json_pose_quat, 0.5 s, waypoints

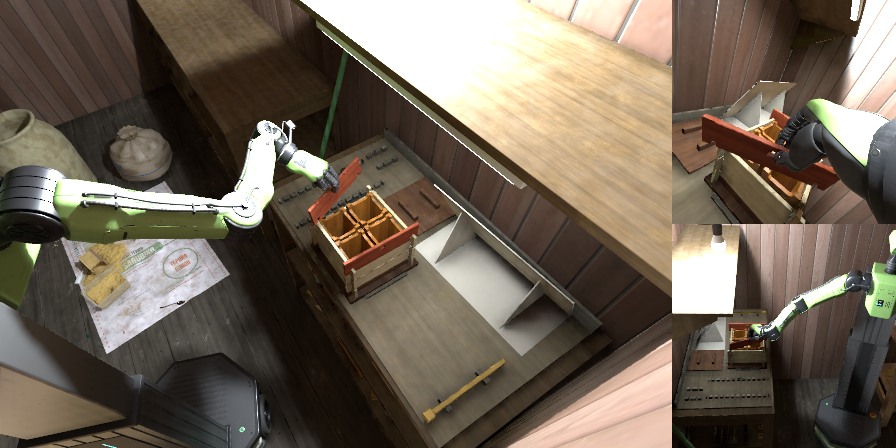R 311 -678 251, -10 -39 -91, -71 -62 34, 5, tips 15 37 124, 23 56 125, 6 57 125, -10 38 58. Base. Camera -428 -614 1054, 60 -5 -80, -18 -98 -8
{"arm": {"position": [0.311, -0.678, 0.251], "rotation": [0.204, 0.898, -0.388, 0.034], "gripper": 0.005, "thumb": [0.015, 0.037, 0.124], "index": [0.023, 0.056, 0.125], "middle": [0.006, 0.057, 0.125], "ring": [-0.010, 0.038, 0.058]}, "base": [0.000, 0.000, 0.000]}

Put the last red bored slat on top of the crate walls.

{"arm": {"position": [0.307, -0.692, 0.244], "rotation": [0.152, 0.825, -0.544, 0.025], "gripper": 0.000, "thumb": [0.016, 0.045, 0.121], "index": [0.023, 0.053, 0.123], "middle": [0.006, 0.053, 0.123]}}
